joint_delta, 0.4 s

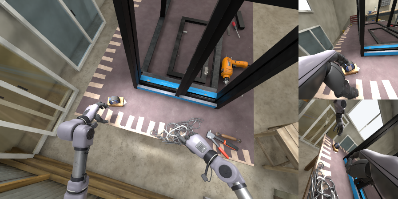R joints -44 30 118 -101 24 101, 270 -189 189, 39 14 -91, 61 70 37, 0, tips 33 78 95, 26 110 122, 5 40 64, -11 38 58, -27 36 54. L joints -15 10 123 22 -66 21, 412 238 189, 6 -42 -91, -99 -14 0, 69, tips 15 -5 125, 24 -89 126, 5 -89 126, -15 -89 122, -37 -89 109. Torso joints 521. Base. Camera 216 -1 908, 36 0 -93, -1 -100 0

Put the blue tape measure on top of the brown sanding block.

done
